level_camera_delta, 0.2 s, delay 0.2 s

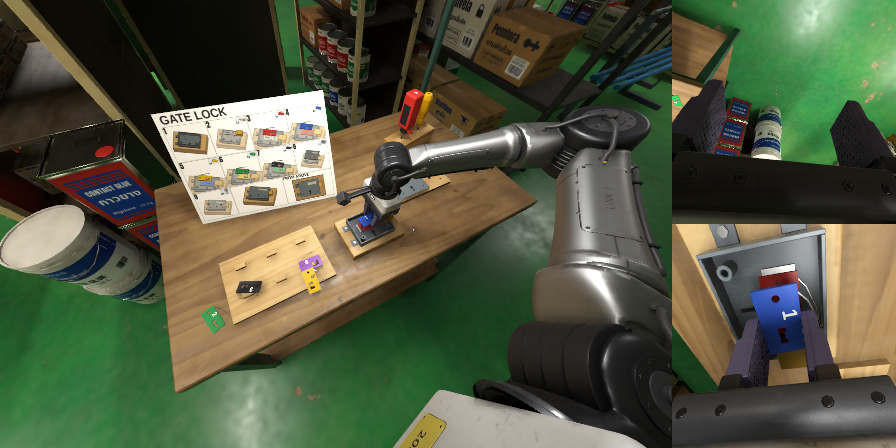R 104 505 343, -8 100 -4, -46 0 89, 31. L -328 136 -487, 0 100 0, -77 0 -64, 94. Base. Head -39 58. Camera 580, 0 85 53, 100 0 0

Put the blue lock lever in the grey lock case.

R500502501502501500487 L500500500 B500500500
